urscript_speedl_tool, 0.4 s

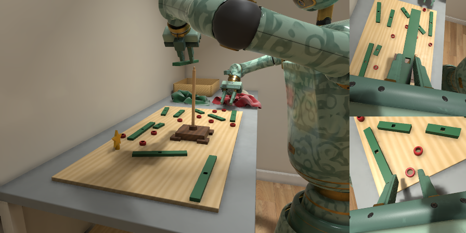R 278 281 1320, -36 73 -58, -84 1 54, 41. L 42 38 890, 20 74 65, 95 1 -30, 23. Base. Camera 341, 0 26 96, 100 0 0

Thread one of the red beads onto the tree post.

speedl(in_tool([-0.002, 0.006, 0.072, 0.00, 0.00, 0.00]), a=5) # right
rq_move(161) # right
speedl(in_tool([0.021, 0.047, 0.052, -0.01, 0.00, 0.01]), a=5) # left
rq_move(255) # left
set_base([0.000, 0.000, 0.000])
